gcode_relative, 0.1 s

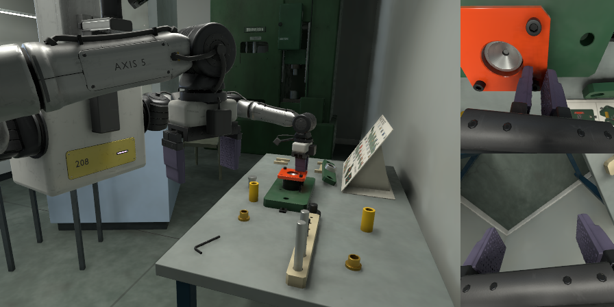R 504 -126 1139, 0 0 -100, 30 95 0, 94. L 410 634 922, 0 0 -100, -1 100 0, 15. Base. Camera 791 -516 1288, -50 82 -26, 85 52 1

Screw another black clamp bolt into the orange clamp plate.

T2 G91 G1 X7.6 Y-3.1 Z-0.1 A0.0 B0.0 C0.0 S14.8
M100 (base) -0.2 0.0 0.1
